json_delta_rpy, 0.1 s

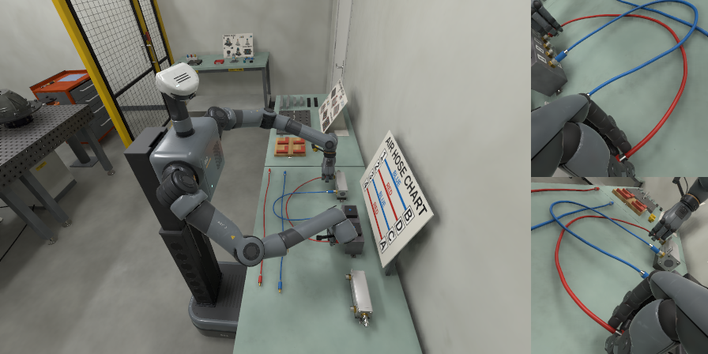R 597 -65 54, 0 0 -100, -3 100 0, 9, tips 17 33 124, 24 57 125, 6 61 125, -13 40 67. L 594 365 54, 0 31 -95, 2 95 31, 11, tips 17 -30 123, 24 -55 125, 6 -59 125, -13 -40 67. Base. Camera 458 -773 1012, -13 76 -64, 99 11 -8

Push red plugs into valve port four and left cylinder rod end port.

{"right": {"grip": 0.06, "index": {"index_x": -0.1, "index_y": -2.3, "index_z": 0.2}}, "left": {"position": {"x": 1.3, "y": 1.1, "z": 0.9}, "grip": 0.00, "thumb": {"thumb_x": 1.0, "thumb_y": -11.0, "thumb_z": -6.0}, "index": {"index_x": -0.1, "index_y": 6.5, "index_z": -2.7}, "middle": {"middle_x": 0.0, "middle_y": 5.3, "middle_z": -3.3}, "ring": {"ring_x": 0.0, "ring_y": 0.0, "ring_z": -1.0}}}
